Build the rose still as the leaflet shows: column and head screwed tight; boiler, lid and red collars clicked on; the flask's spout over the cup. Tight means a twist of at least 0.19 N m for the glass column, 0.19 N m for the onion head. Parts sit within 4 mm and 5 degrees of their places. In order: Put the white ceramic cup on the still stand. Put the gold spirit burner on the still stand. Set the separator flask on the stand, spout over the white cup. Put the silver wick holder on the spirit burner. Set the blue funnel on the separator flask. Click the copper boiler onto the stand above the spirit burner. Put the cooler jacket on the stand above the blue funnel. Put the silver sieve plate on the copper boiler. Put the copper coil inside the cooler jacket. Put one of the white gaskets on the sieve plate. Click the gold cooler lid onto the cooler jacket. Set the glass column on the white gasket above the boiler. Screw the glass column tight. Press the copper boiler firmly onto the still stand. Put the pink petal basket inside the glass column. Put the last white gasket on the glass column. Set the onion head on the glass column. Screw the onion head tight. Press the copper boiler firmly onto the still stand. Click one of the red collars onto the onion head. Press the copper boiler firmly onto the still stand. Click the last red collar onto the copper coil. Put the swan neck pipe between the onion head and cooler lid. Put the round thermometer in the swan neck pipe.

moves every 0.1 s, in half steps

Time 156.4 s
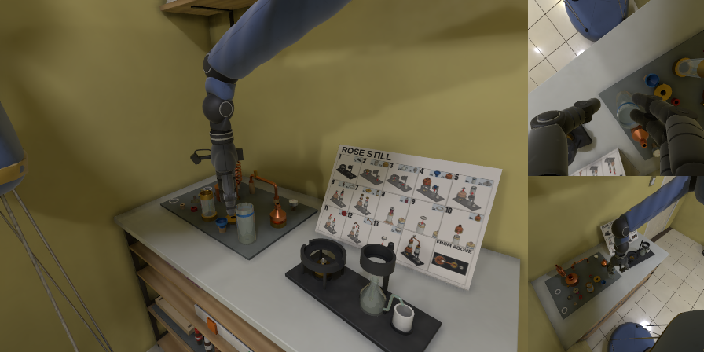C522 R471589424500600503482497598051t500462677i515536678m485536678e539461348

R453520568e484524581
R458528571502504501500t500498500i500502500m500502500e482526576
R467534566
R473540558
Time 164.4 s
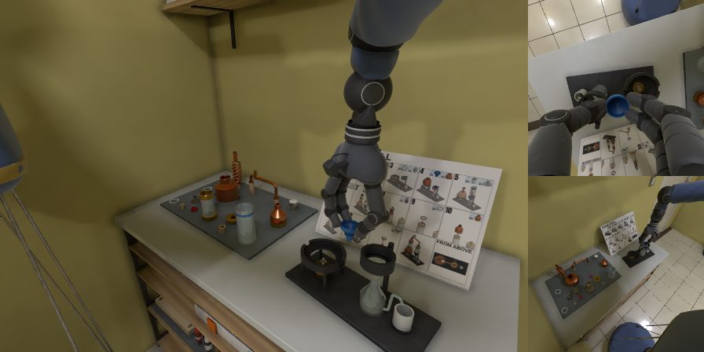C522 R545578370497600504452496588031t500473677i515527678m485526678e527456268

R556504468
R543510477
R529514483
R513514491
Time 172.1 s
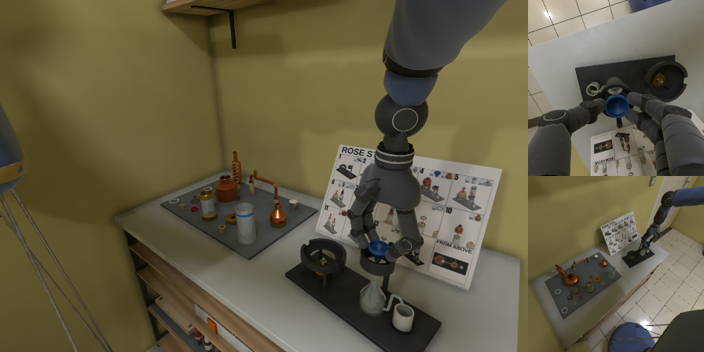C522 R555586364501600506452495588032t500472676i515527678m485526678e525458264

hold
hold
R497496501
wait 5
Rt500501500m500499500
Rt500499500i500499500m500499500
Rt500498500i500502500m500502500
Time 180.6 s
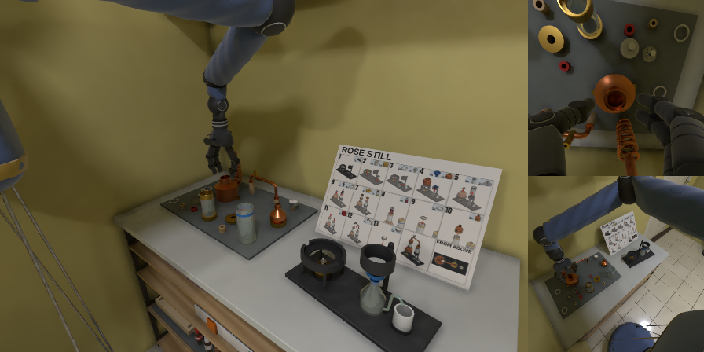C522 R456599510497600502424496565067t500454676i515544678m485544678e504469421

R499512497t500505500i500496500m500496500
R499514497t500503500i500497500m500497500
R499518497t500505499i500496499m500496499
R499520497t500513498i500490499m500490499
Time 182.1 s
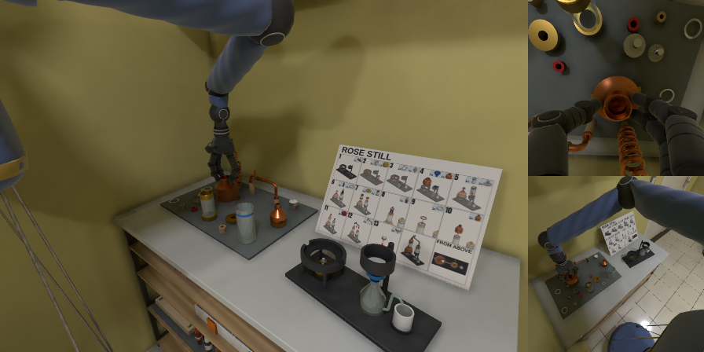C522 R457606509497600502424496565045t500465676i515533678m485533678e503474421

Rt500505500i500495500m500495500
Rt500505500i500495500m500495500
Ri500499500m500499500
Rt500503499i500496499m500497499
Rt500512496i500490497m500490497
Rt500520493i500483495m500483495
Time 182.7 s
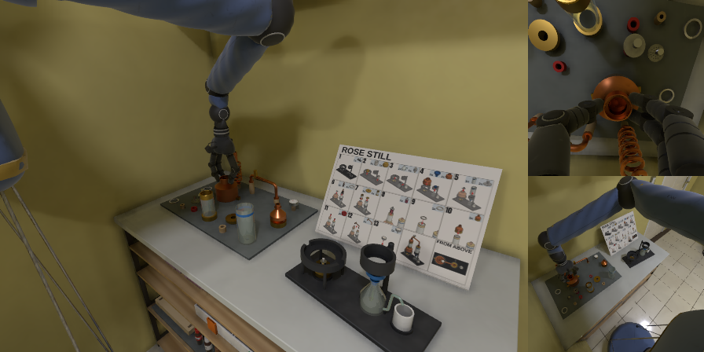C522 R457606509497600502424496565037t500470676i515530678m485530678e503474421

Rt500522492i500481494m500481494
Rt500522492i500481494
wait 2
R497494501
R497488501
R498480499
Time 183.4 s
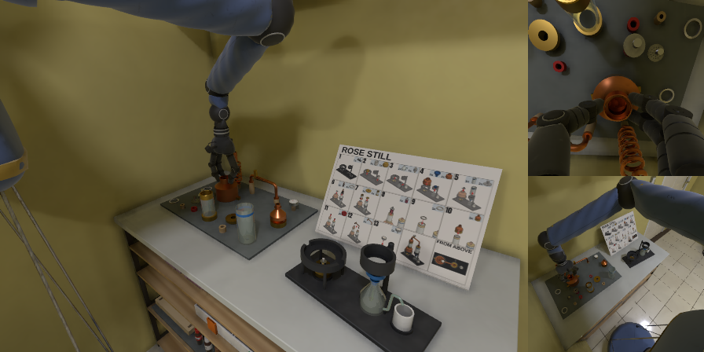C522 R457605510498600502424497565035t500471676i515529678m485529678e503474421

R500470496
R502460492
R504450488
R509444482e517464488
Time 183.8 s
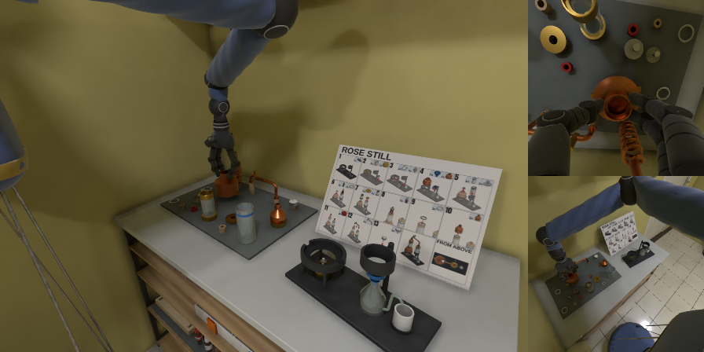C522 R457598508498600503424496565035t500471676i515529678m485529678e506469418

R514440476498500499500
R520442468
R528444461
R536456451
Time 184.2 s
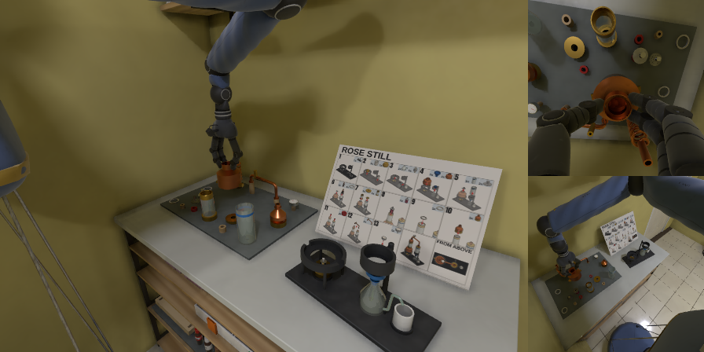C522 R462587501498600503424497565035t500471676i515529678m485529678e512461412

R544464443
R549472437e542478438
R553478433e543480432
R555482429500502500500
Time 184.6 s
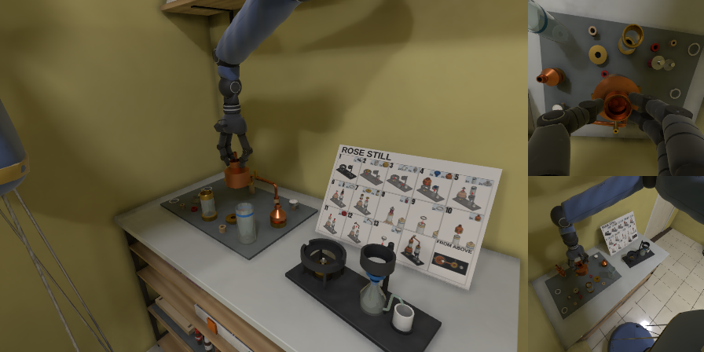C522 R473581489498600503424497565035t500471676i515529678m485529678e521456398

R556484427500506500500
R553484428500510500500
R550486431498512499500e535490426
R548490430498516499500e529492427
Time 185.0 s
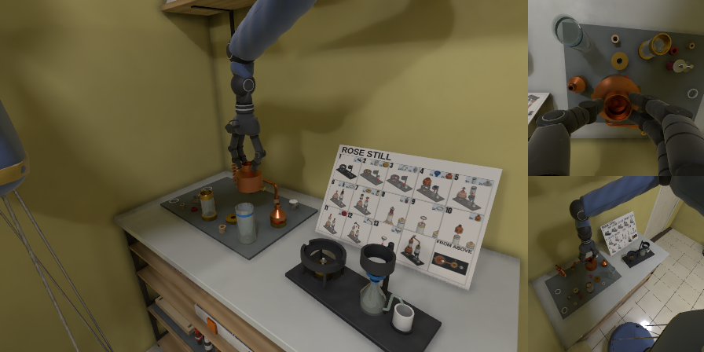C522 R485579473498600503428496570035t500471676i515529678m485529678e530455380

R549490428500520500500e530496417
R551494425500522500500
R551492425500522500500
R548492426500522500500
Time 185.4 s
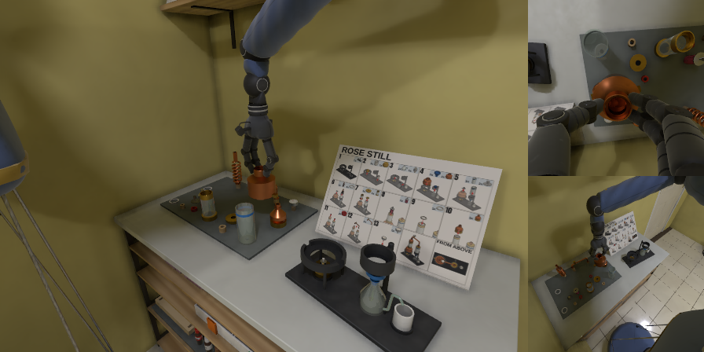C522 R496579457499600504440496580035t500471676i515529678m485529678e536454362

R548494426500520500500e518498413
R545494426500516500500
R544494430498514499500
R538496432498510499500
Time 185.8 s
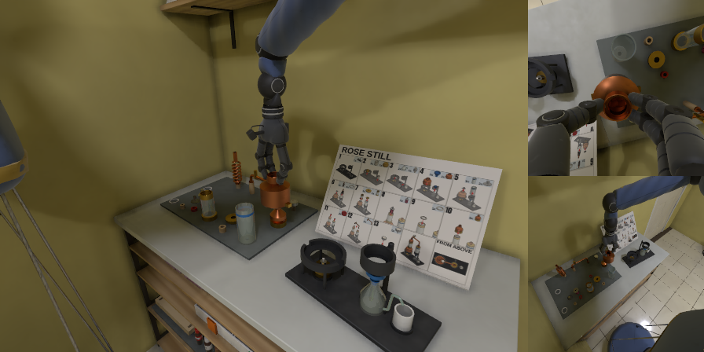C522 R507578442499600504451496587035t500471676i515529678m485529678e539454343

R535496435500506500500e506498425
R533496434
R531494433
R531496433
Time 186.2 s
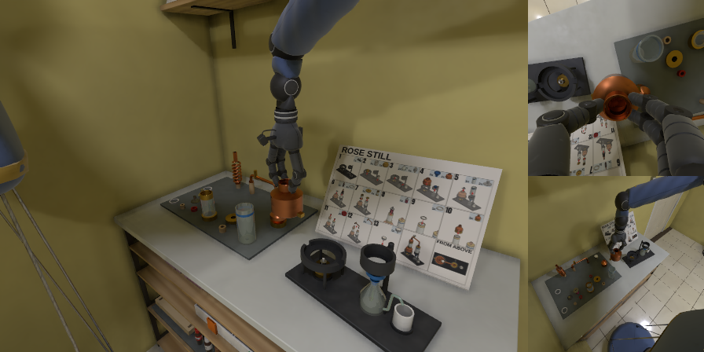C522 R514579427499600505453496588035t500471676i515529678m485529678e540454327

R531496433
R529496432
R528498434e493498428
R531498437e492498436
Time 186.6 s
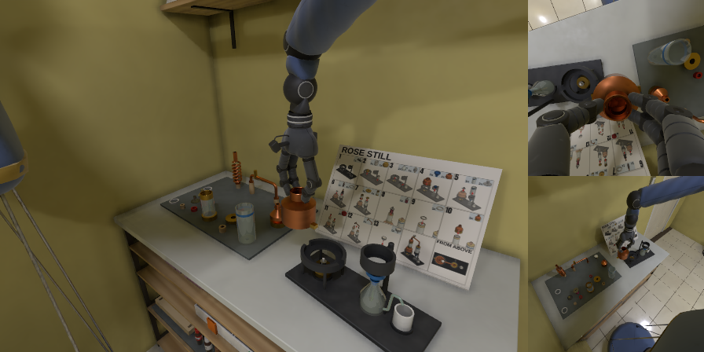C522 R521579413499600505453496588035t500471676i515529678m485529678e539454311

R532496440e490502435
R529498441e489504437
R527502442e488506438
R523500449
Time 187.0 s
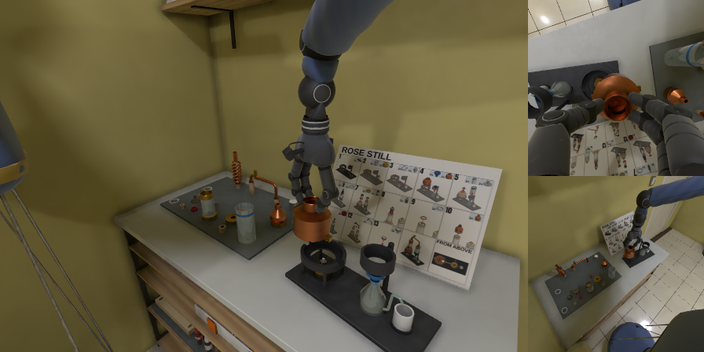C522 R529580400499600505453496588035t500471676i515529678m485529678e537454297

R518508455
R514510467
R512512477
R507512486
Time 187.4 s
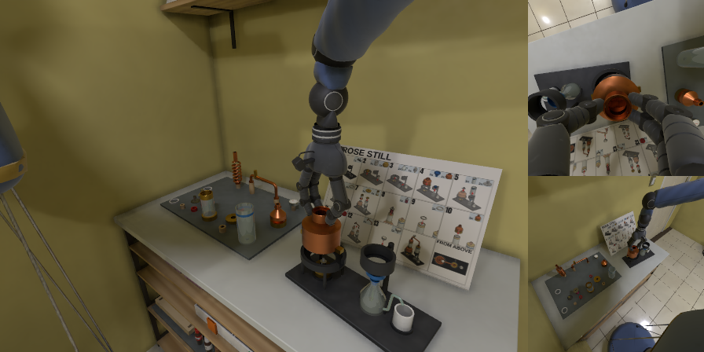C522 R532583392499600504453496588035t500471676i515529678m485529678e535456290

R502510492
R498506495
R496502498
R496498500
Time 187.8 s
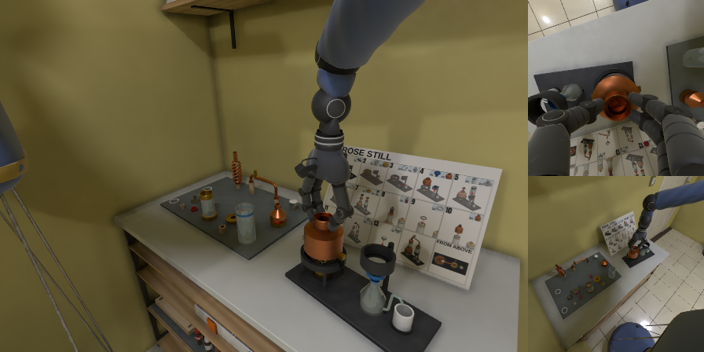C522 R533586391499600504453496588035t500471676i515529678m485529678e535457289

hold
hold
hold
hold
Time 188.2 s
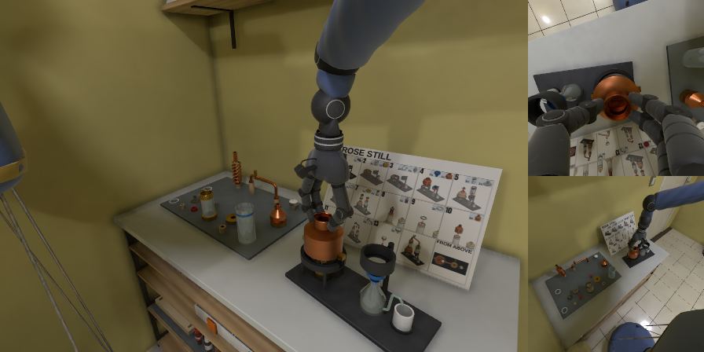C522 R533586391499600504453496588035t500471676i515529678m485529678e535457289

hold
hold
hold
hold
R497496496
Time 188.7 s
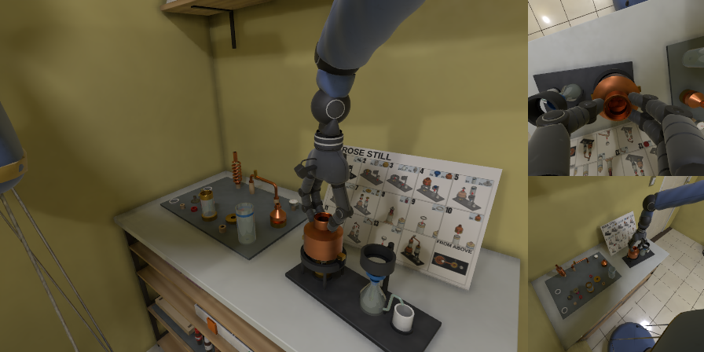C522 R533586391499600504453496588035t500471676i515529678m485529678e535457289

R498500495503502499500
R497502492
R497500496501502498500
hold
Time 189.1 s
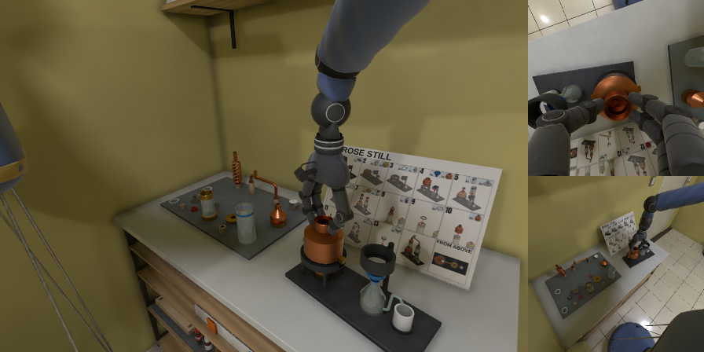C522 R533587390500600505454495589035t500471676i515529678m485529678e535458288

R497496501
R496498498
R496500498
hold
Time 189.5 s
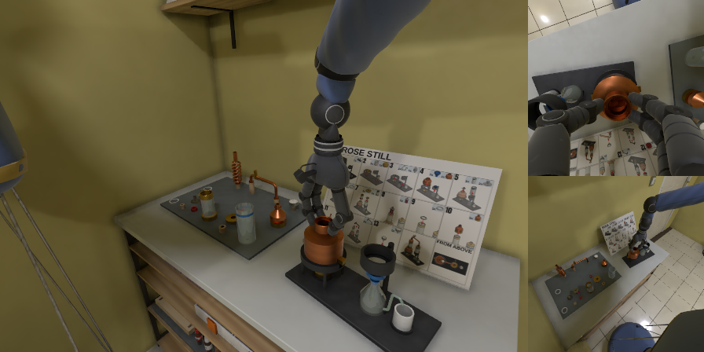C522 R533588390500600505454496589035t500471676i515529678m485529678e535458288

R497498501
R496500500
R496500500
R496500498
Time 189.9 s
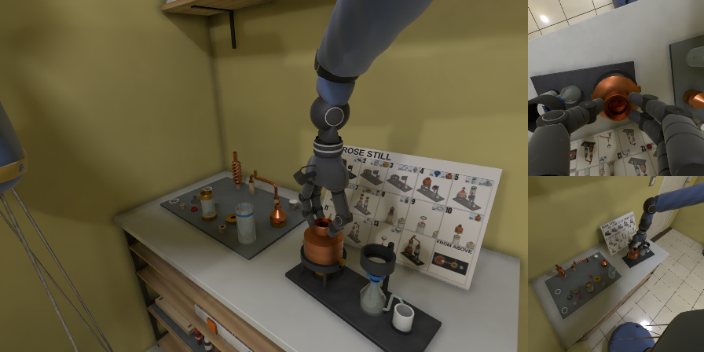C522 R533589390500600505454495589035t500471676i515529678m485529678e535459288

R496500498
R496502498
hold
R498500499
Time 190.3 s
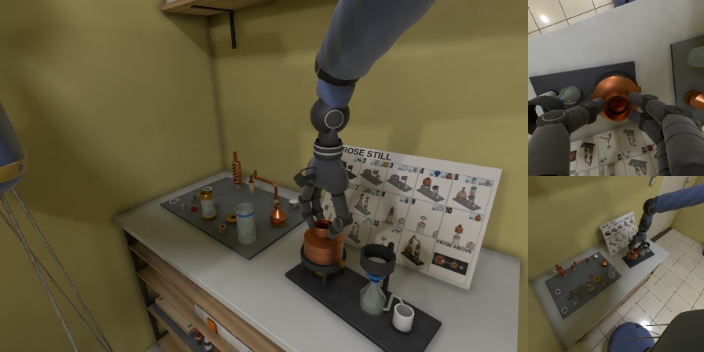C522 R533590390500600505454495589035t500471676i515529678m485529678e535459288

R496500498
R496500498
R498500499
R498502499
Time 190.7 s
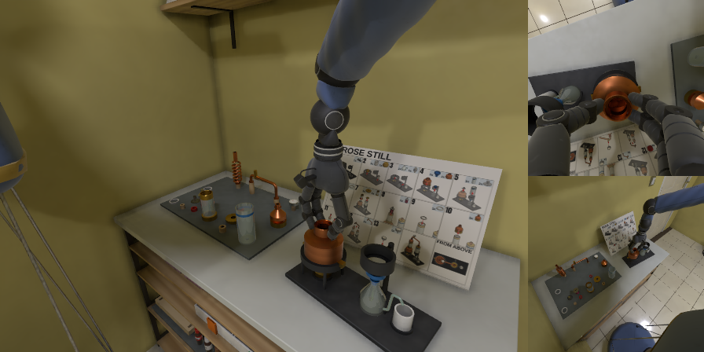C522 R533591390500600505454495589035t500471676i515529678m485529678e535459288

R497502501
R496494498
hold
hold
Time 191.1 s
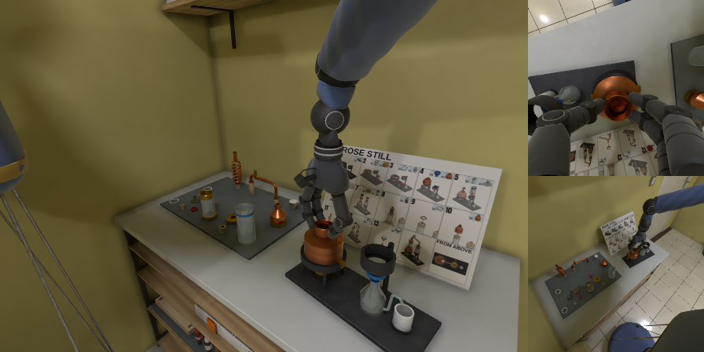C522 R533591391500600505454495589035t500471676i515529678m485530678e535459289

hold
hold
hold
R496494498
R496492498
hold
R496492498
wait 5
R496496498t500511497i500490498m500490498
Rt500501500i500499500m500499500
Rt500498500i500501500m500501500
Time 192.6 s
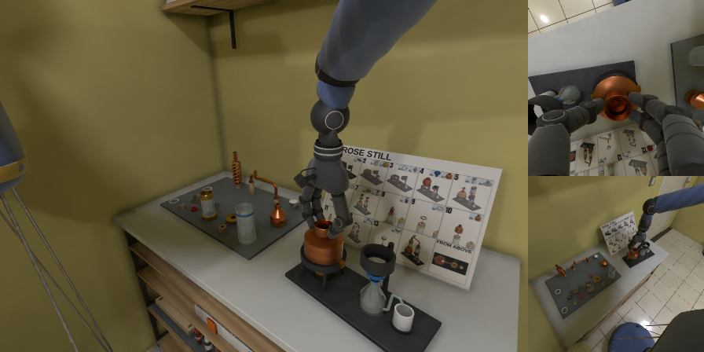C522 R533591391500600505454496589037t500471676i515530678m485530678e535459289

Rt500497500i500503500m500502500
Rt500497500i500503500m500503500
R497496501t500492500i500508499m500507499
Rt500492500m500509499
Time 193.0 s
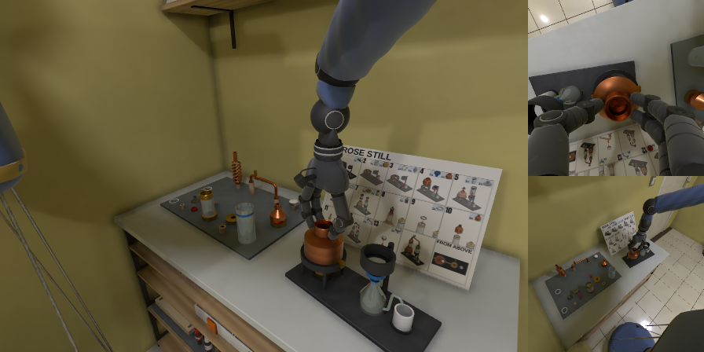C522 R533591390500600505454495589045t500467676i515534678m485534678e535459289

Ri500506500m500506500
Rt500496500
R499496502m500499500
Rm500499500
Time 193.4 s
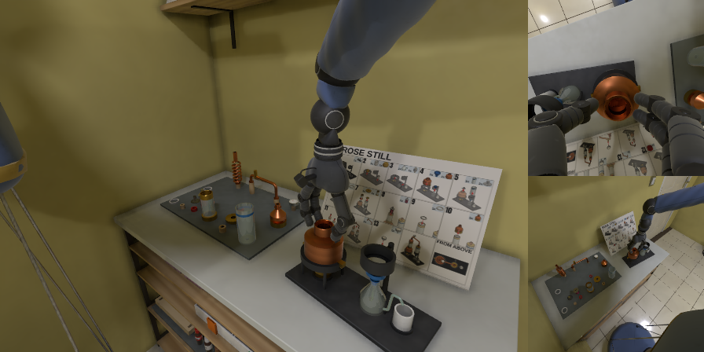C522 R533591391500600505454495589058t500460676i515540678m485540678e535459289

R497496501
hold
hold
R497492501
R497488501t500498501i500502500m500501500
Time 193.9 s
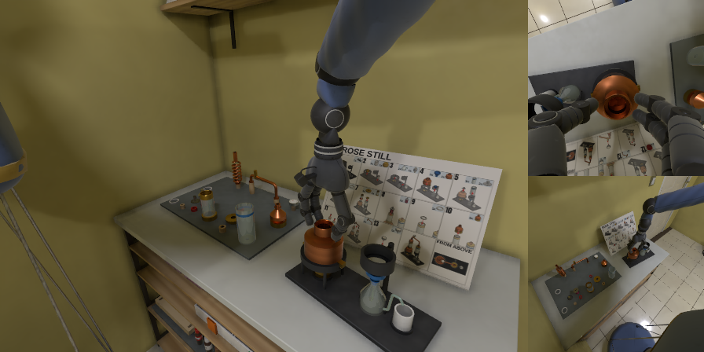C522 R533590391500600505454495589058t500459676i515540678m485540678e535459289

R498482499
R496476500t500497500i500503500m500503500
R486472506
R476472517t500497500i500503500m500504500
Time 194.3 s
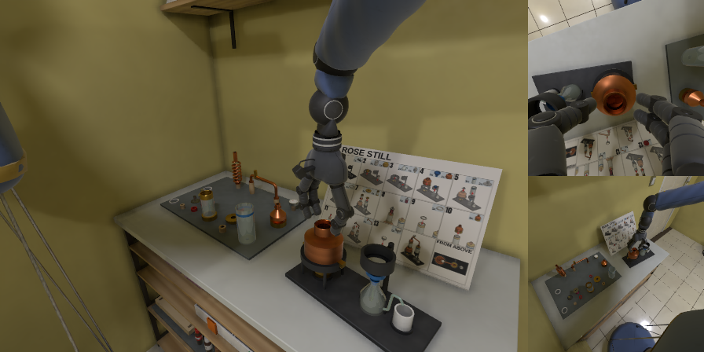C522 R532585392500600505454495589063t500456676i515542678m485542678e535458288

R464474527500500500500
R453478537t500497500i500503500m500503500
R438484548e513494551
R432490556500502500500t500498500i500502500m500502500e515494565
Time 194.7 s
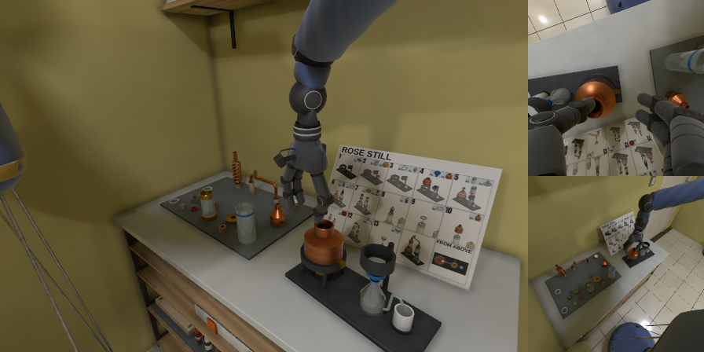C522 R521582400500600505454495589069t500453677i515545678m485545678e537457296

R426494559i500502500e515500574
R425496557499502502500t500498500i500502500m500502500e513506573
R425496557499504502500e509508576
R424498558499504502500i500502500m500502500e508506584
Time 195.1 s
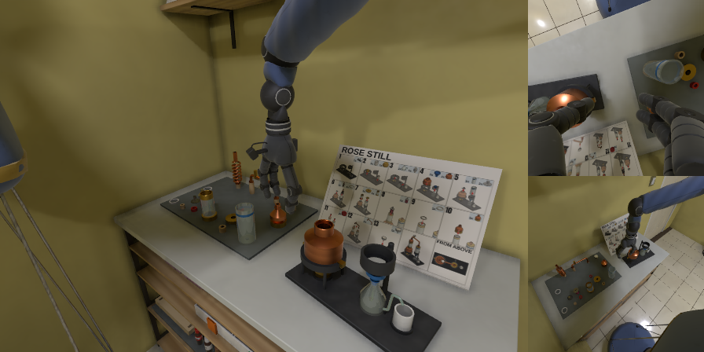C522 R506582413500600505457496590072t500452677i515546678m485546678e539457313

R422502558499504502500e506506588
R424504554499504502500t500499500m500502500
R433508549499504502500i500501500
R440510549
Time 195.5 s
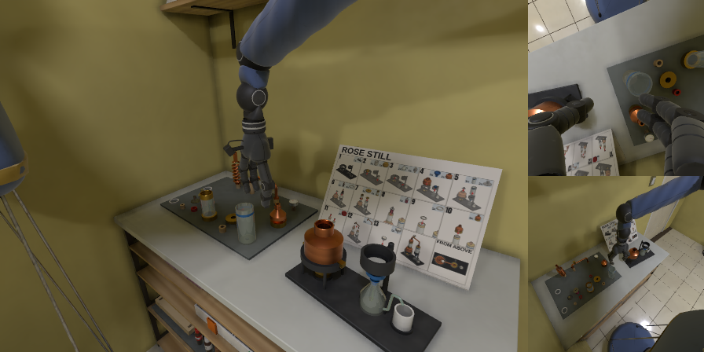C522 R491583424499600504459496591074t500451677i515548678m485548678e540458332

R447516543499502502500
R455516538500502500500
R464518527
R472518520500500500500e496512531
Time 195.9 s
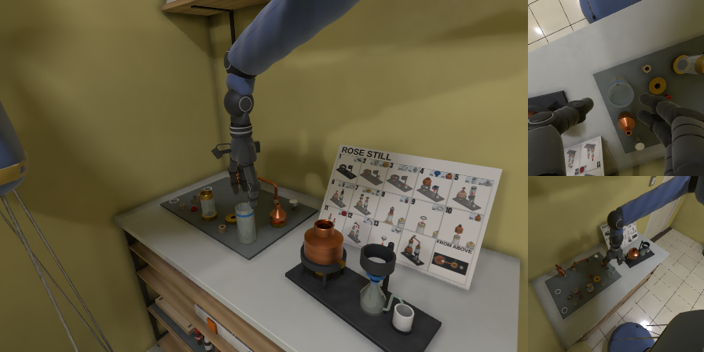C522 R483588432499600503460497592075t500451677i515548678m485548678e539462345

R482514513
R488510510
hold
hold
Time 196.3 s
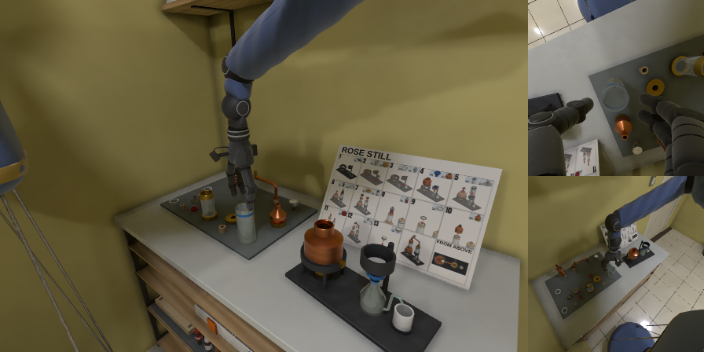C522 R481590433499600503460497592075t500451677i515548678m485548678e538464349

hold
hold
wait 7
R496498498
hold
